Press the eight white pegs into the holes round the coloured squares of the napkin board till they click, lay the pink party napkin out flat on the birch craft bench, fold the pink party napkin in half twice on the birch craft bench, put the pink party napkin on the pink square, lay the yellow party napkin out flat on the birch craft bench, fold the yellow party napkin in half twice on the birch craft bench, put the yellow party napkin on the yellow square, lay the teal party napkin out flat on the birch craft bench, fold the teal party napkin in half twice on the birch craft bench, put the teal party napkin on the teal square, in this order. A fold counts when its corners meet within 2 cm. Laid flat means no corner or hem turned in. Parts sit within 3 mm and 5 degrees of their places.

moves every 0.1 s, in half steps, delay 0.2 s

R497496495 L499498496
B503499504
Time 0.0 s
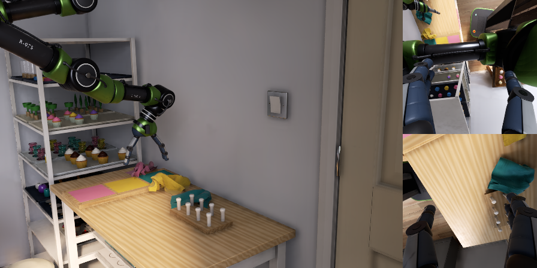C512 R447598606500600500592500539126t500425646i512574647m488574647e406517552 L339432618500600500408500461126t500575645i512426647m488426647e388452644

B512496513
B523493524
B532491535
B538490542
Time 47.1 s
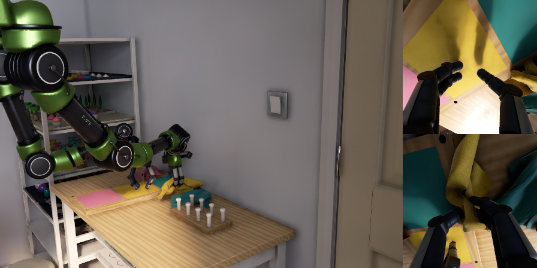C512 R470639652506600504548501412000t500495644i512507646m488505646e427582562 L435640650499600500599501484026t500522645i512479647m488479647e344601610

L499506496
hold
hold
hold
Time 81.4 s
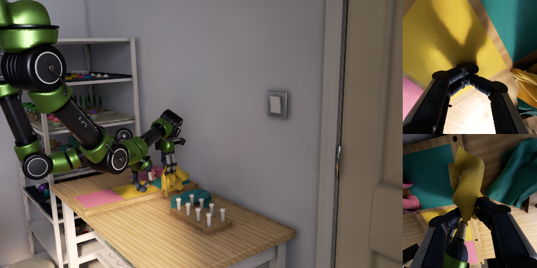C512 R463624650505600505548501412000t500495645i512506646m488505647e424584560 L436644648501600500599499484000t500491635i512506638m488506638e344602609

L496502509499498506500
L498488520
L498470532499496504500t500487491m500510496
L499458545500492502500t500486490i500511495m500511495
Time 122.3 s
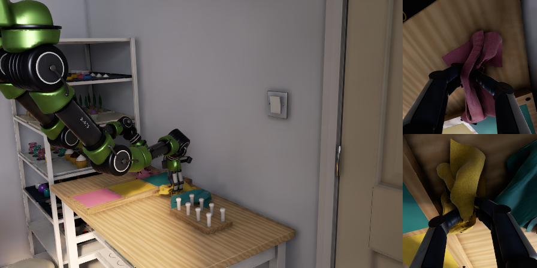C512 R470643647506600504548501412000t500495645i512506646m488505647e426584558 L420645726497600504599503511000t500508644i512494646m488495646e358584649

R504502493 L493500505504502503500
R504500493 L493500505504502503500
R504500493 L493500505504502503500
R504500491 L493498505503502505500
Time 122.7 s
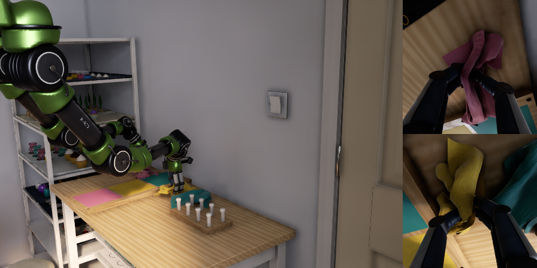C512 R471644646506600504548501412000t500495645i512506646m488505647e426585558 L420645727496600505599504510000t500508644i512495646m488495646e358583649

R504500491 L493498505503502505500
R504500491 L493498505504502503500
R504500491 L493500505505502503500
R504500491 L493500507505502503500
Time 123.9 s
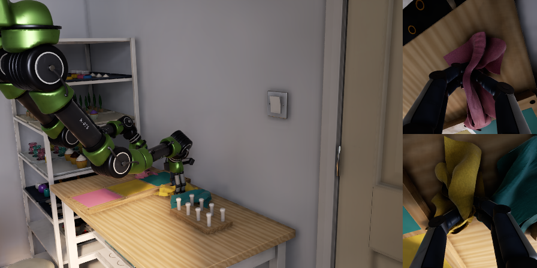C512 R472644644506600504548501412000t500495645i512506646m488505647e426585556 L418645729492599509600508505000t500508644i512495646m488495646e358583650

R508502489
R509502487 L492498509504502503500
R509502487 L492498509505502505500
R507502485 L492498509
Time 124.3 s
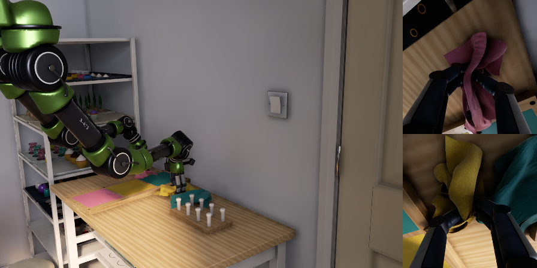C512 R473644643506600504548501412000t500495645i512506646m488505647e426586556 L417645730491599511600508504000t500508644i512495646m488495646e358583649

R507502487t500532478
L493500507
hold
hold
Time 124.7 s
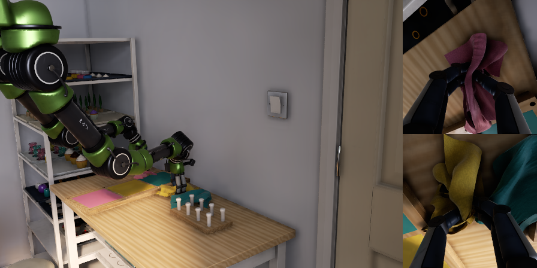C512 R473645642506600504548501412000t500494645i512506646m488504647e426586555 L417645730490599513599510503000t500508644i512495646m488495646e358583649

hold
hold
hold
hold
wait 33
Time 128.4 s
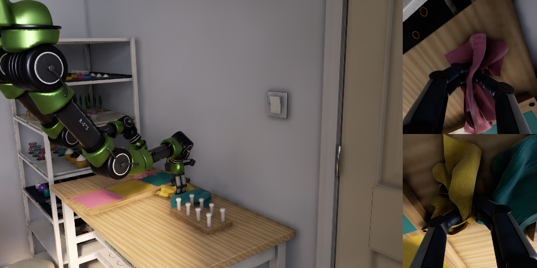C512 R473645642506600504548501412000t500494645i512506646m488504647e426586555 L417645730490599513599510503000t500508644i512495646m488495646e358583649

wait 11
R508500491
R508500489 L493498507
R510500490
R508500489 L492498509
R508500489
R511500488
R511500488
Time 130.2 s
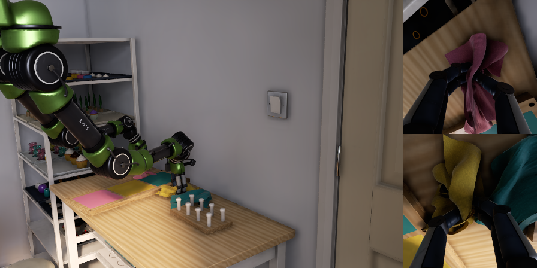C512 R474645642506600504548501412000t500494645i512506646m488504647e426586555 L417645730490599513599510503000t500508644i512495646m488495646e358583650

R511500488
R511500488 L494498509
R511500486
R513500488 L492498509
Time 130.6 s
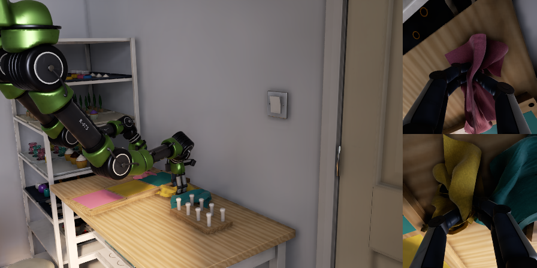C512 R474645641506600504548501412000t500494645i512506646m488504647e426586555 L417645730490599513599510503000t500508644i512495646m488495646e358583650

R513500488
R511502488
R511502486 L492498511
R511500486
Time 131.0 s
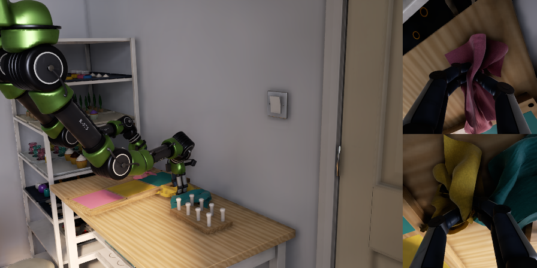C512 R474645641506600504548501412000t500494645i512506646m488504647e427586555 L417645730490599512599510503000t500508644i512495646m488495646e358583650

R513500486
R513500486 L492498511
R513500486 L491498513
R513500484
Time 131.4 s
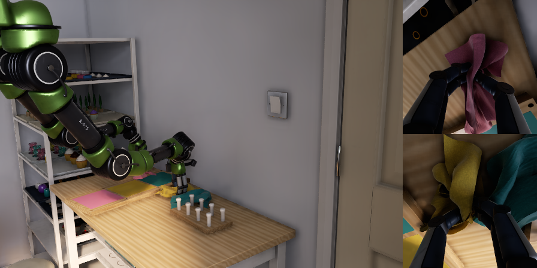C512 R474645640505600504548501412000t500494645i512506646m488504647e426586554 L417645730490599512599510503000t500508644i512495646m488495646e358583650

R515500485
R515502485 L491498513
R515500485 L489498514
hold
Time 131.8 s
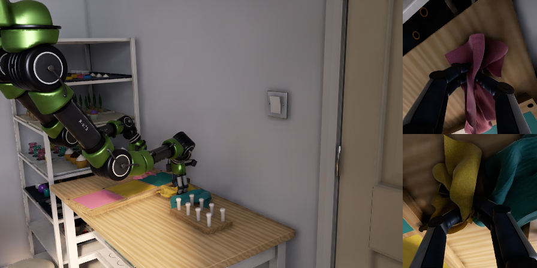C512 R475645640506600504548501412000t500494645i512506646m488504647e427587554 L417645730490599512599510503000t500508644i512495646m488495646e358582650

R513500486
R513500484
R515502485
R514502482 L489498514
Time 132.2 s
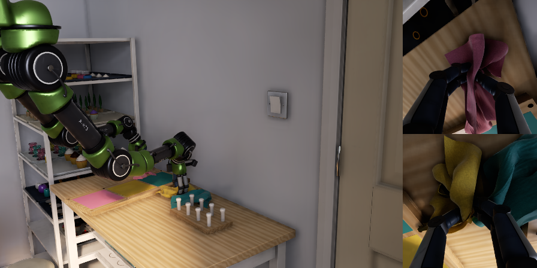C512 R475645639505600505548501412000t500494645i512506646m488504647e427587554 L417645730490599512599510503000t500508644i512495646m488495646e358582650

R514502482m500477485
L489498516
R515502485
R515502485
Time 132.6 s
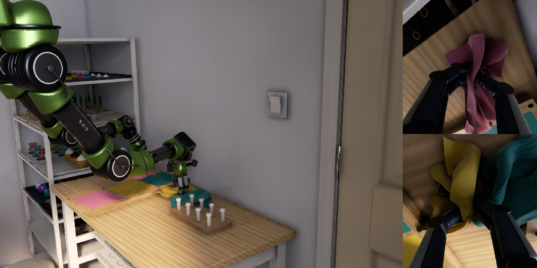C512 R476645639505600505548501412000t500493645i512505646m488503646e427587553 L416645731490599512600510503000t500508644i512495646m488495646e358582650

R515502485 L491498516
R516500483498500500500
L489498516
L489498516
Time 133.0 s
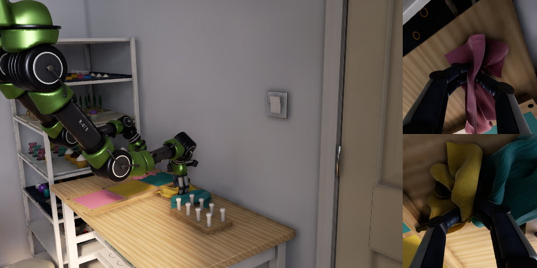C512 R476645638505600505548502412000t500492645i512505646m488502646e427587553 L416645731490599512600510503000t500508644i512495646m488495646e358582650

hold
hold
hold
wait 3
R508500489500500500500
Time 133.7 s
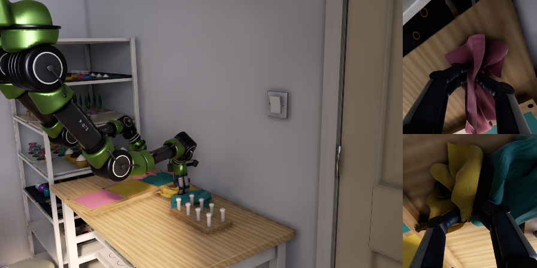C512 R477645638505600504548501412000t500492645i512505646m488502646e427587553 L416645731490599512600510502000t500508644i512495646m488495646e358582650

hold
hold
L491498513
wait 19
R510500490
hold
R511500488 L491498515
hold
R511500486
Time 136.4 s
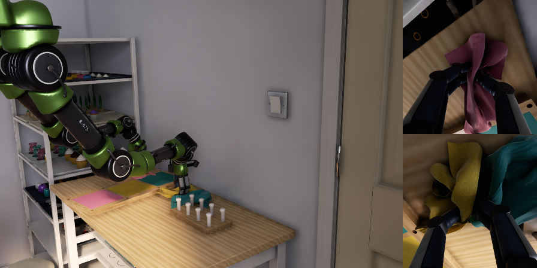C512 R477645637505600504548501412000t500492645i512505646m488502646e427587553 L416645731490599512599510503000t500508644i512495646m488495646e358582651

hold
R513500486 L489498514
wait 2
L491498516
R513500486
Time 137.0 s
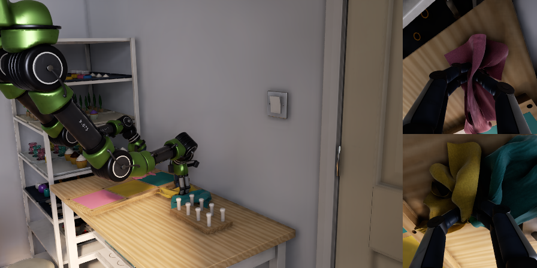C512 R477645637505600504548501412000t500492645i512505646m488502646e427587553 L416645731490599512599510503000t500508644i512495646m488495646e358582651

L489498516
hold
R513500486
R513500484
L489498516
R515500485
R515500485 L488498518
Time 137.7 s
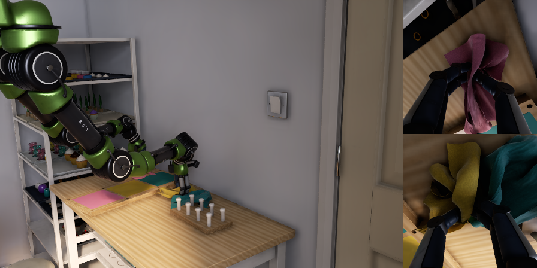C512 R477645637505600504548501412000t500492645i512505646m488502646e427587552 L416645732490599512600510503000t500508644i512495646m488495646e358582651

Rt500535477
R513500484 L488498518
hold
R515500485 L488498518
R516500483 L488498520
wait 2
R515500485 L488498520
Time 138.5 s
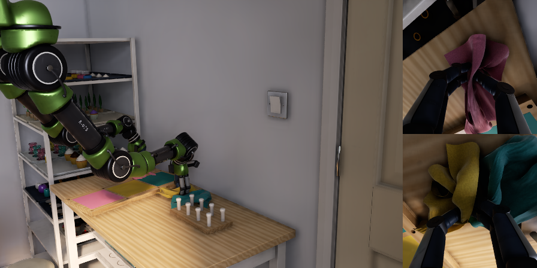C512 R477645636505600504548501412000t500491646i512504646m488501646e427587552 L416645732490599512600510502000t500509644i512495646m488495646e358582651

hold
R515500485
L486500520
R517500485
R518500483
L486498522
Ri500477486
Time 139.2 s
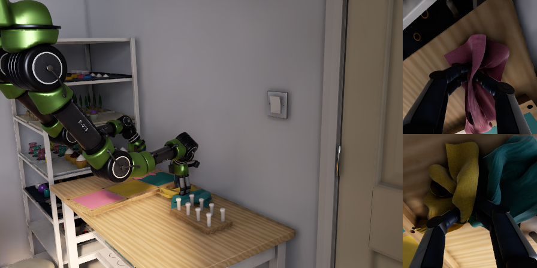C512 R477645636505600504548501412000t500490646i512504646m488501645e427587552 L415645732490599512600509502000t500509644i512496646m488495646e358581651

Rt500537476
R517500485
R518500483
hold
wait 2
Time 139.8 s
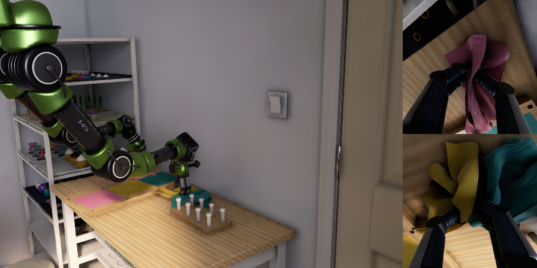C512 R478645636505600504548502412000t500490646i512503645m488500645e428587552 L415645732490599511600509502000t500509644i512496646m488495646e358581652

L486500522
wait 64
R517502485
L486498522
R518502483
R518500483
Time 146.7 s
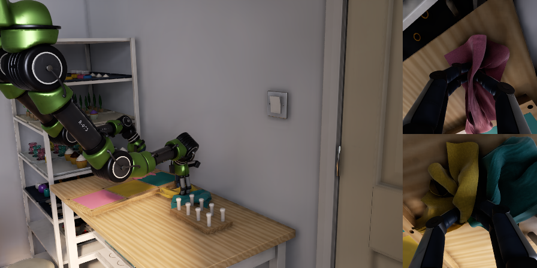C512 R478645635505600504548502412000t500489646i512503645m488499645e428587552 L415645732491599511600509502000t500509644i512496646m488495646e358581652

hold
R518500483
R518500483
R518500481 L485498524
hold
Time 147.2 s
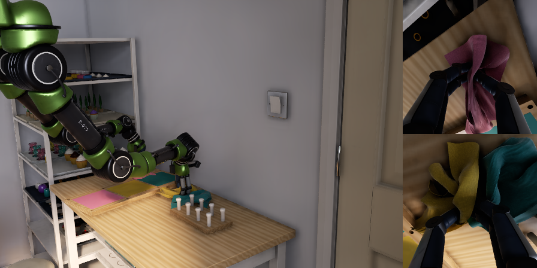C512 R478645635505600504548502412000t500489646i512503645m488499645e428587552 L415645732491599511600509502000t500509644i512496646m488495646e358581652

R516502483
Rm500483488
R513502484t500541474i500480488m500484489
R513498484 L485500524
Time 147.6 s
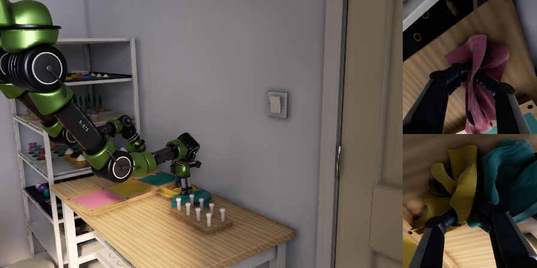C512 R479645635505600505548502412000t500486648i512501644m488497643e428587551 L415645732490599511600509502000t500509644i512496646m488495646e358581652

Ri500481489
R498494500500500500500 L500500500500500500500
L500498500504500501500
hold
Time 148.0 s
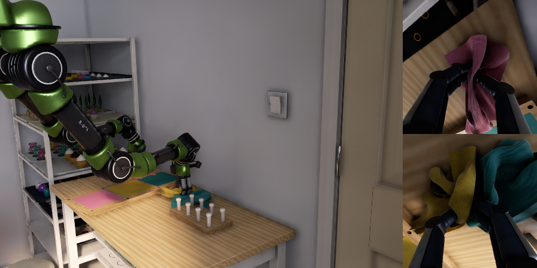C512 R479645634505600505548502412000t500486648i512500644m488496642e428587551 L415645732491599511600509502000t500509644i512496646m488495646e358581652

L495498507504498503500
R505496493
hold
L494498509504498501500
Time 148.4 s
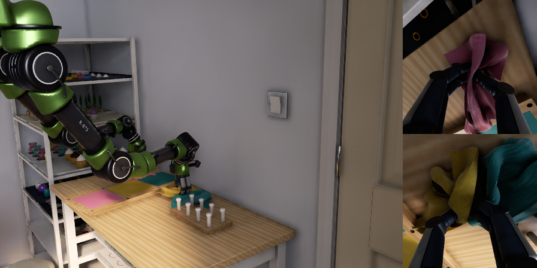C512 R478644635504600505548502412000t500486648i512500644m488497642e427587551 L416645731490599512600509502000t500509644i512496646m488495646e358582651

R500496498 L497496504506498501500
R497494504 L502494498
R492490511 L508494489
R487486516 L513492484
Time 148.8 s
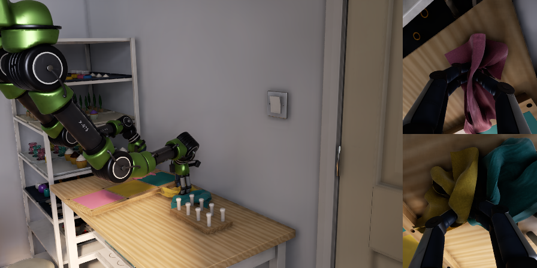C512 R478644636504600505548502412000t500486648i512500644m488497642e428587551 L416645731490599512600510503000t500509644i512496646m488495646e358582650

R486486518 L514492480
R489486516m500484491 L512492482
R492490511 L507494485
hold
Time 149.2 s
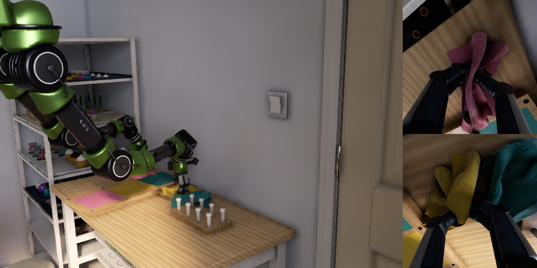C512 R476642639505600504548502412000t500489647i512501644m488498642e427587553 L418644729490599514599510503000t500508644i512496646m488495646e358584648

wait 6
Lt500472482i500520488m500523487
Lt500489493i500504496m500506495
Lt500515501i500481501m500482500
Lt500528501i500470501m500474500
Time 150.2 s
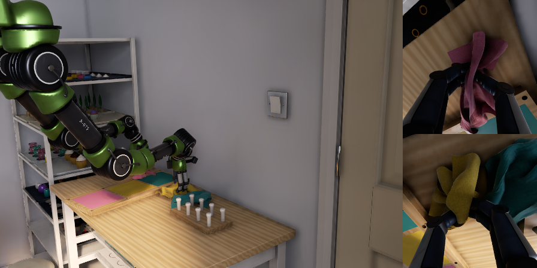C512 R475641640505600505548502412000t500489647i512501644m488498642e427586554 L419644728490599514599510503000t500508644i512495646m488495646e359584647

Lt500532502i500469501m500469501
Lt500520501i500481500m500480500
Lt500507500i500493500m500491500
hold
